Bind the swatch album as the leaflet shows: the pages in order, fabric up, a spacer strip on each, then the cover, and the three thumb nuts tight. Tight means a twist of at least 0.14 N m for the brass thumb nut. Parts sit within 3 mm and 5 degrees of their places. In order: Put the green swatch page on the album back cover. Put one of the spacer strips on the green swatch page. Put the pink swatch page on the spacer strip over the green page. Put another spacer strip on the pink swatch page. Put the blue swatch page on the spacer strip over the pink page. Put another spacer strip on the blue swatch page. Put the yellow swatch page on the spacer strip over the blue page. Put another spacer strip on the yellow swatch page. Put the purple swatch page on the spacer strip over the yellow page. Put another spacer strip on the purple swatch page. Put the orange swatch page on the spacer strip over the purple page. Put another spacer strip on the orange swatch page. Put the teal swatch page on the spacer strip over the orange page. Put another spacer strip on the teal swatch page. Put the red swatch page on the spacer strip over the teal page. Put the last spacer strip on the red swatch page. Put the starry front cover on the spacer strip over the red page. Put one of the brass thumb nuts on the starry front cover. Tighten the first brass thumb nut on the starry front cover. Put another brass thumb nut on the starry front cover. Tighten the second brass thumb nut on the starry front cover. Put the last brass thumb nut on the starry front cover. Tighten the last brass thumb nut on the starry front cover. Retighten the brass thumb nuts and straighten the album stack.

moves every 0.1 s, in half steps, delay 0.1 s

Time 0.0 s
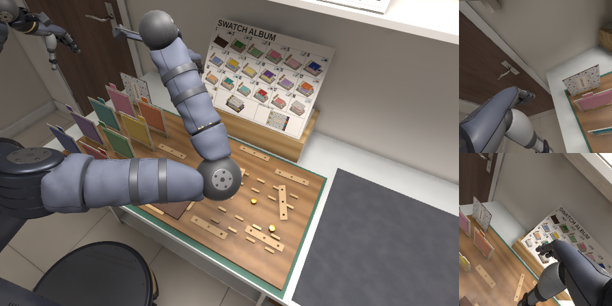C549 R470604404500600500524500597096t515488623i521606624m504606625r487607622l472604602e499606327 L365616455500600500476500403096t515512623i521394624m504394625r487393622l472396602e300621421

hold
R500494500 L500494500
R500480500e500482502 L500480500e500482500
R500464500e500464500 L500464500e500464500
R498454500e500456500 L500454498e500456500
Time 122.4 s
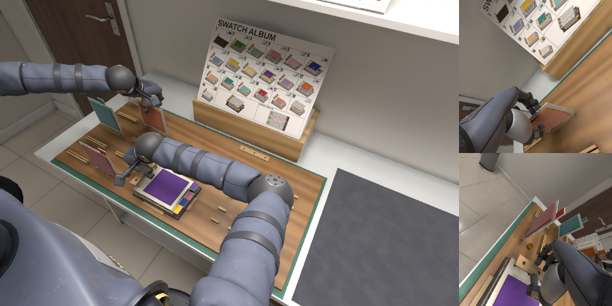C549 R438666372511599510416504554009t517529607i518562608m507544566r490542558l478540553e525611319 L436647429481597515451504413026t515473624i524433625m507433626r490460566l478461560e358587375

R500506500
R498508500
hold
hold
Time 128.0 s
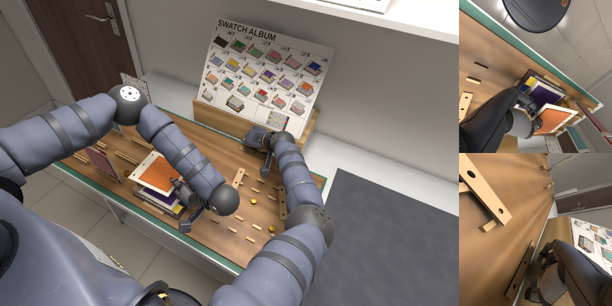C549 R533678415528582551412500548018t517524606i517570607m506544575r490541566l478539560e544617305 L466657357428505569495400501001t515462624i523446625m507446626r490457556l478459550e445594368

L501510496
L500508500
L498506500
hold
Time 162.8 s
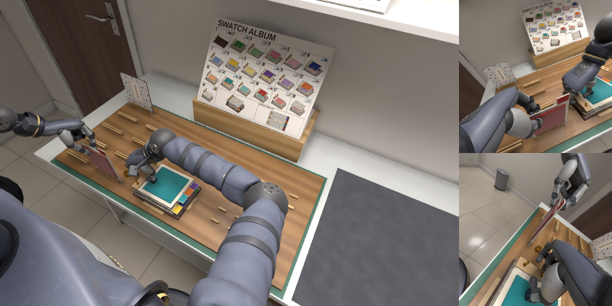C549 R437671370500600492412503547019t517523606i517570608m506544573r490540565l478539559e523617318 L399648380535593485451504413001t515461624i523445625m506445625r490460559l479460553e314585313

R502470498t500502500 L498470500
R506462497500504500500t500504500 L506458499499504506500
R515460492502508500500 L519462494498508514500r499499499l500499499
R542460485504520503500 L539468493495514526500
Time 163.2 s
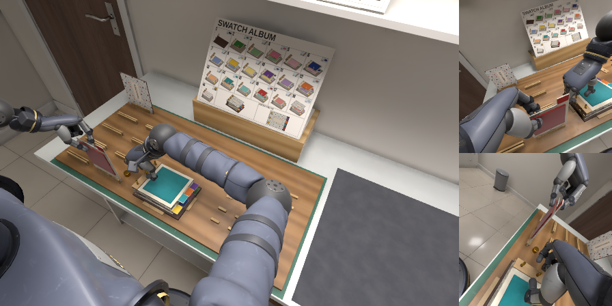C549 R438665370500600492412503548020t517522607i517570608m506544574r490541566l478539559e525614318 L399643380533593484450503413001t515461624i523445625m506445625r490459557l479460551e314584312

R574462474503532504500 L555474493493520539500
R600470465503536504500 L564478492492524545500r500498499
R610480460504536503500e596492428 L564480490490526545500
R612496459502532500500e590494419 L558484490488528545500
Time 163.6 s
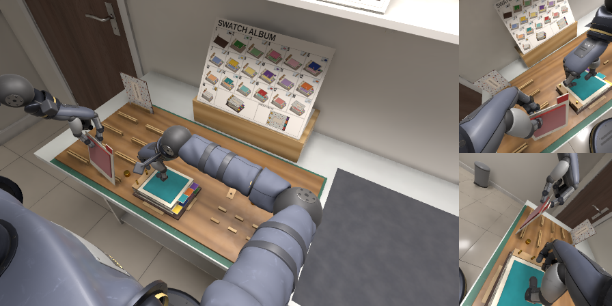C549 R452657365496600496424500565018t517524607i517570608m506544574r490541566l478539559e541612310 L408637378506597477441485421001t515461624i523445625m506445625r490458556l478459551e319583333

R613510457500526498500e580498412 L554490491488530545500
R611520456500520498500e571500407 L554498491488530543500
R611524458500516500500e563496404 L556504491486532543500
R611522458500514498500 L556510489484532542500e623488591
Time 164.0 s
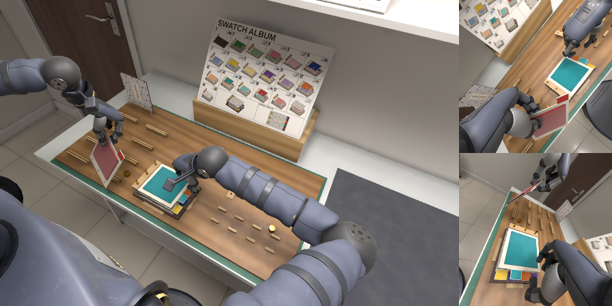C549 R480659355496600499440498580018t517524607i517570608m506544574r490541566l478539559e563611286 L420635376464589471435454440001t515461624i523445625m506445625r490457556l478459550e345582367

R611522456500514498500 L556516487485532540500e627486576
R607520456500514498500 L558522488487534541500e631496564
R605518456500514498500 L558526488485534540500e637508551
R605516456500514498500 L562532486485532540500e642514537
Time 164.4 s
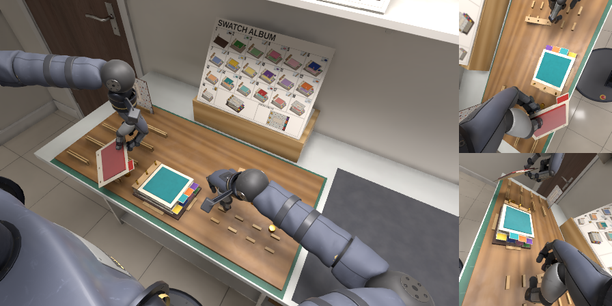C549 R501663347496600500448498585018t517524607i517570608m506544574r490541566l478539559e570609269 L430637374436572473440431460001t515461624i523445625m506445625r490457556l478459550e366581379

R607518454500514498500 L563538484485532540500e646512524
R609514454502514498500 L567538481485534540500
R611512454502514498500 L572540475487534541500
R603510457502512498500 L578546472488532541500
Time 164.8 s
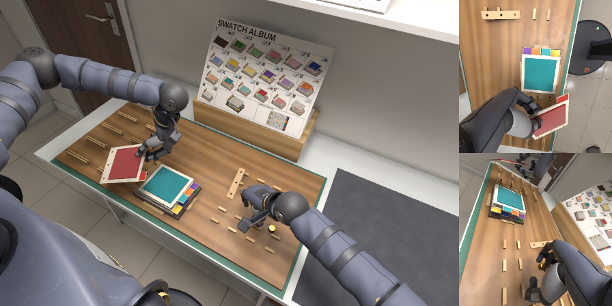C549 R527667337498600502458498591018t517524607i517570608m506544574r490541566l478539559e575600243 L445645371410542487460409486001t515461624i523445625m506445625r490457556l478459550e406586384

R590506464502512500500 L585550471488530541500e680486449
R566506475502510500500 L583548471491528537500e668494434
R543504483502506500500 L578538476496526532500e629550428
R519502492 L558532475495518524500e587568439
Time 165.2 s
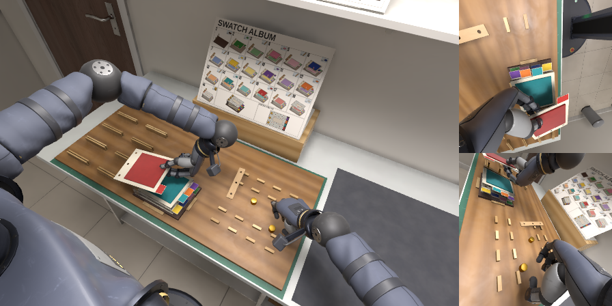C549 R544668330498600503465496594018t517524607i517570608m506544574r490541566l478539559e575597234 L460653367401515503484401498001t515461624i523445625m506445625r490457556l478459550e434586375

R504500499 L536522485496512516500e555540453
L517514494
L506510497500502502500
L502508500
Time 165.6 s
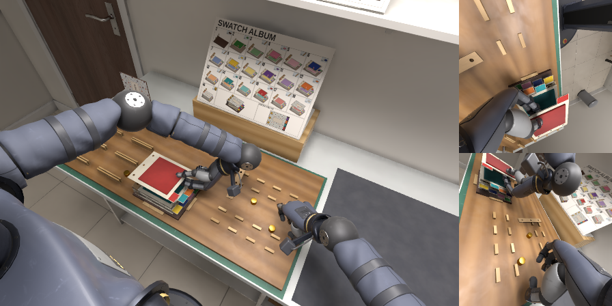C549 R546669329498600504466496594018t517524607i517570608m506544574r490541566l478539559e575597232 L470658363401503513498400502001t515461624i523445625m506445625r490457556l478459550e448597365

L500508500
hold
L498502500
L498502500
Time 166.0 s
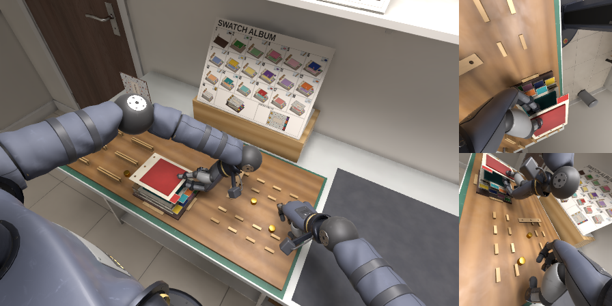C549 R546669329498600504466496594018t517524607i517570608m506544574r490541566l478539559e575597232 L470659363401502513498400502001t515461624i523445625m506445625r490457556l478459550e448598364

hold
hold
L501502504497498496500
L501506506495498493500e489508507
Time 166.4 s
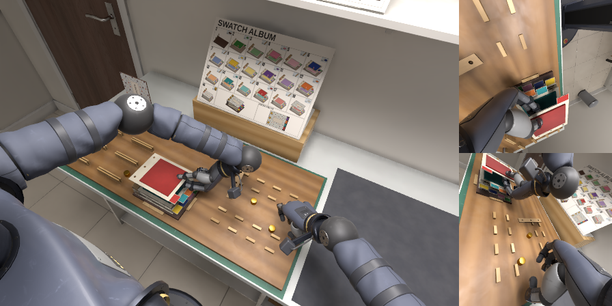C549 R546669329498600504466496594018t517524607i517570608m506544574r490541566l478539559e575597232 L470660363401503513497400502001t515461624i523445625m506445625r490457556l478459550e448598364

L499506506495498493500
L500504502497500494500e487510508
L500500500497500494500e489510509
L498498500e489510507
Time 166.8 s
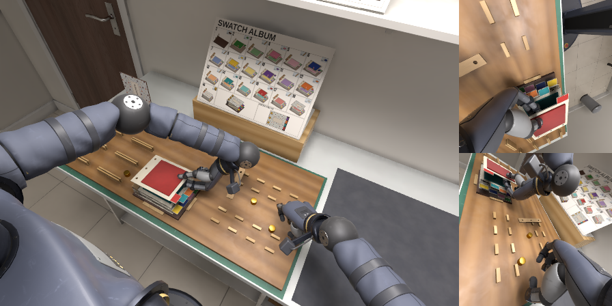C549 R546669329498600504466496594018t517524607i517570608m506544574r490541566l478539559e575597232 L470661364401509512492400506001t515461624i523445625m506445625r490457556l478459550e446599366

L498498502499500496500
L498500500497500496500t500484494i498509496
L500498500497500496500
L500498500497500496500
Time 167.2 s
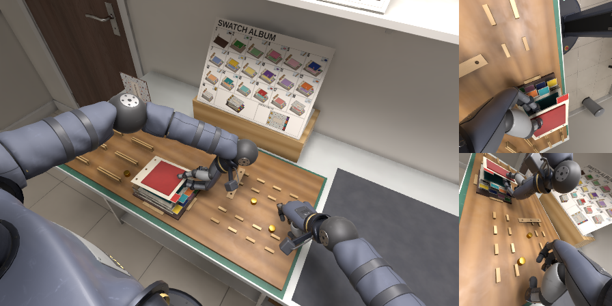C549 R546669329498600504466496594018t517524607i517570608m506544574r490541566l478539559e575597232 L470661364401512511489401508001t515461624i523445625m506445625r490457556l478459550e443600368

L498498500497500494500
L498500500497500494500
hold
hold
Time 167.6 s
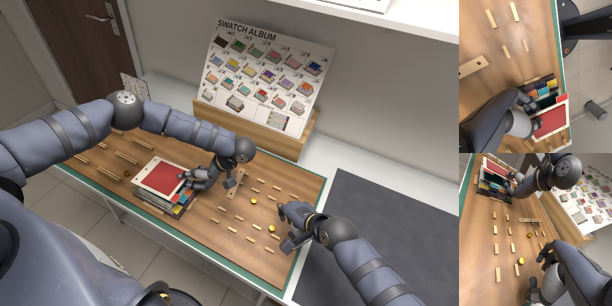C549 R546669329498600504466496594018t517524607i517570608m506544574r490541566l478539559e575596232 L470661364402517511484402510001t515461624i523445625m506445625r490457556l478459550e441600369

hold
L500494500
L500490500e500484502
L500488500
L500490498
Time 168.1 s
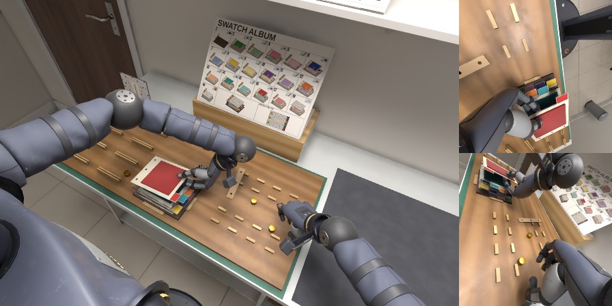C549 R546669329498600504466496594018t517524607i517570608m506544574r490541566l478539559e575596232 L470659365402517511485402510001t515461624i523445625m506445625r490457556l478459550e441597370

L501506496505500511500
L503520494510500519500
L503516494508500515500
hold
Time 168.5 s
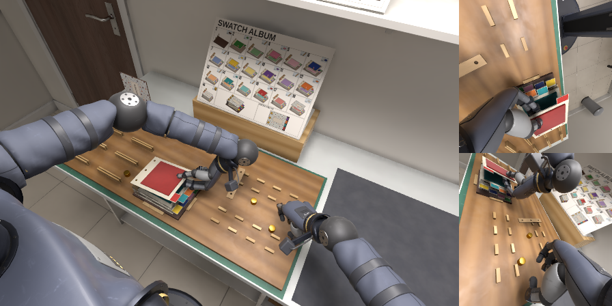C549 R546669329498600504466496594018t517524607i517570608m506544574r490541566l478539559e575596232 L470661364401509511492401507001t515461624i523445625m506445625r490457556l478459550e445600367

hold
hold
hold
hold
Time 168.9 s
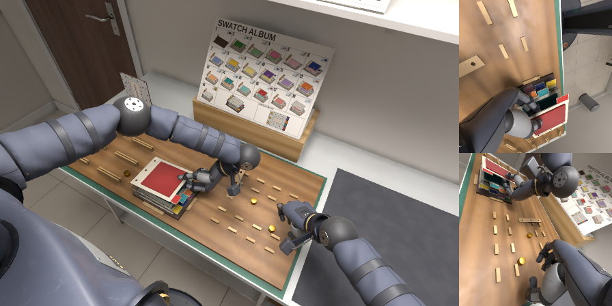C549 R546669329498600504466496594018t517524607i517570608m506544574r490541566l478539559e575596232 L470661364401507512494400505001t515461624i523445625m506445625r490457556l478459550e446601366

L500500500502502502500
L498500502502504502500
L496500501500504498500
L496498501499502496500
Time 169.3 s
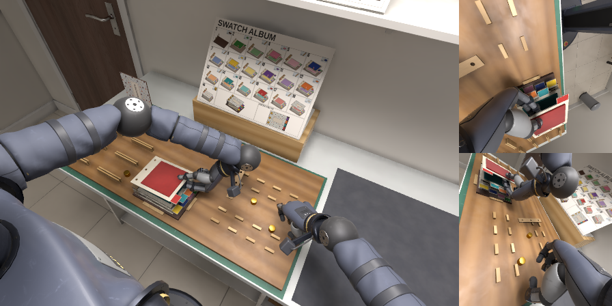C549 R546669329498600504466496594018t517524607i517570608m506544574r490541566l478539559e575596232 L470661364401506513495400505001t515461624i523445625m506445625r490457556l478459550e446601365

L498498502497500496500
L498498502497498496500e487506508
L498498500497500496500e485510508
L498498500497500494500e487508508
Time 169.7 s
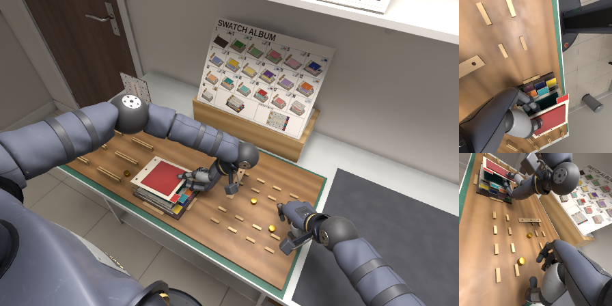C549 R546669329498600504466496594018t517524607i517570608m506544574r490541566l478539559e575597232 L470661364401510513491401506001t515461624i523445625m506445625r490457556l478459550e444600367

L500498502497500494500e485504508
L498500502497500496500e489506507
L498500500498500498500
hold
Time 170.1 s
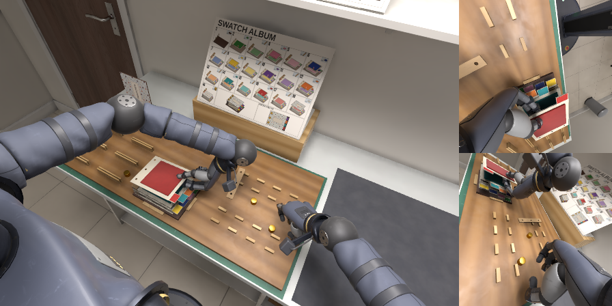C549 R546669329498600504466496594018t517524607i517570608m506544574r490541566l478539559e575597232 L469661364402514513487401509001t515461624i523445625m506445625r490457556l478459550e441602369

hold
L500496500
L500490500
L500488500
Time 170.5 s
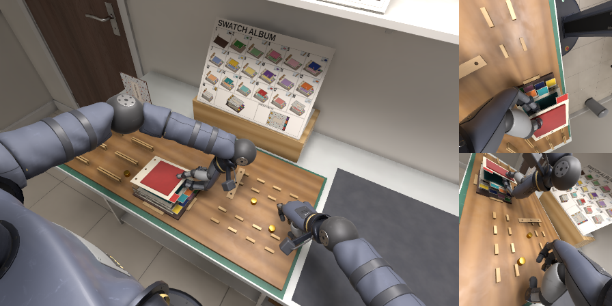C549 R546669329498600504466496594018t517524607i517570608m506544574r490541566l478539559e575597232 L469660364402514513487401509001t515461624i523445625m506445625r490457556l478459550e441602369

L500490498e506486501
L500504498505500511500e526488485
L503518496511500520500e540498469
L504516497e531504476
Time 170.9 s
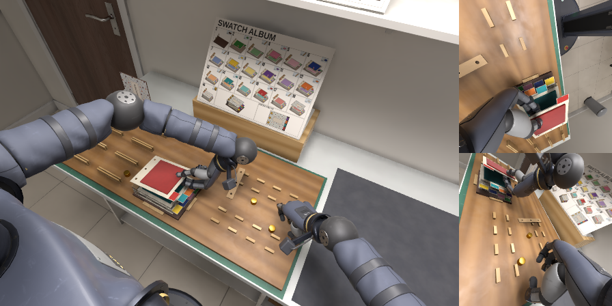C549 R546669329498600504466496594018t517524607i517570608m506544574r490541566l478539559e575596232 L469659364402511513490401508001t515461624i523445625m506445625r490457556l478459550e443599368

L502504498503500504500
hold
hold
hold
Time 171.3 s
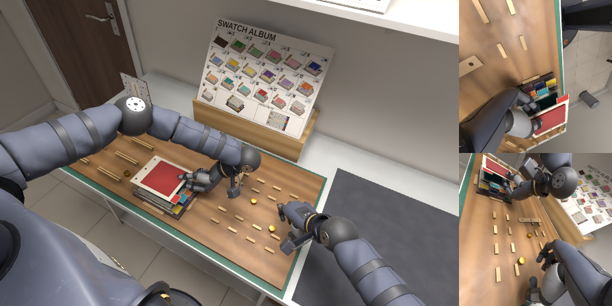C549 R546669329498600504466496594018t517524607i517570608m506544574r490541566l478539559e575597232 L470661364401504514496400504001t515461624i523445625m506445625r490457556l478459550e447600365

hold
L500502500
L500502500498500498500
L500502500497500496500
